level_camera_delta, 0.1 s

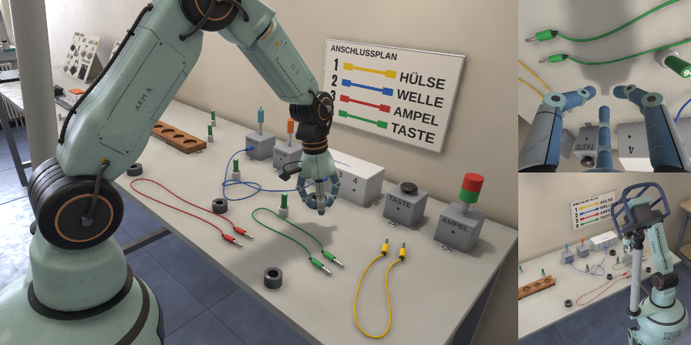R 154 494 783, 15 99 -3, 6 2 100, 31, tips 0 -23 147, 20 12 146, -20 11 147. Base. Camera 574, 0 46 89, 100 0 0

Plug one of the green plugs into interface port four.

R498505462501531506499t500500500i500500500m500500500
